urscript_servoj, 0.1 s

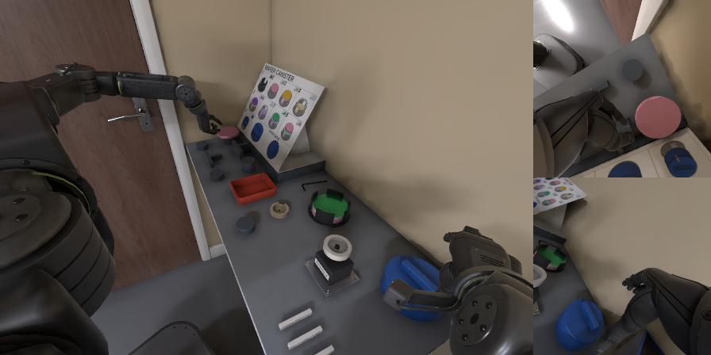R joints 89 108 -94 116 99 -23 -12, 453 -451 1041, 41 10 -91, 88 20 42, 81, tips 13 -10 103, 18 89 104, 3 90 105, -11 90 102, -24 88 86. L joints 88 63 -98 92 78 -59 -151, 609 363 959, 87 -7 -48, 48 -3 88, 6, tips 13 -26 104, 13 -52 105, 5 -37 63, -8 -34 56, -18 -33 50. Torso joints 728. Base. Camera 131 -421 1352, 56 59 -58, 72 -69 -1
servoj([1.5454, 1.8787, -1.6405, 2.0207, 1.7197, -0.4081, -0.2043]) # right
rq_move(0) # right
set_thumb([0.013, -0.010, 0.103]) # right
set_index([0.018, 0.089, 0.104]) # right
set_middle([0.003, 0.090, 0.105]) # right
set_ring([-0.011, 0.090, 0.102]) # right
set_little([-0.024, 0.088, 0.086]) # right
servoj([1.5368, 1.1052, -1.7037, 1.6024, 1.3578, -1.0258, -2.6421]) # left
rq_move(236) # left
set_thumb([0.013, -0.026, 0.104]) # left
set_index([0.013, -0.052, 0.105]) # left
set_middle([0.005, -0.037, 0.063]) # left
set_ring([-0.008, -0.034, 0.056]) # left
set_little([-0.018, -0.033, 0.050]) # left
set_torso([0.728])
set_base([0.000, 0.000, 0.0000])

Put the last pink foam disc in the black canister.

servoj([1.5447, 1.8779, -1.6407, 2.0198, 1.7188, -0.4082, -0.2038]) # right
servoj([1.5225, 1.1214, -1.7159, 1.5072, 1.4004, -0.9885, -2.7252]) # left
rq_move(235) # left
set_index([0.012, -0.053, 0.105]) # left
set_middle([0.005, -0.037, 0.062]) # left
set_ring([-0.008, -0.034, 0.055]) # left
set_base([0.000, 0.000, 0.0001])
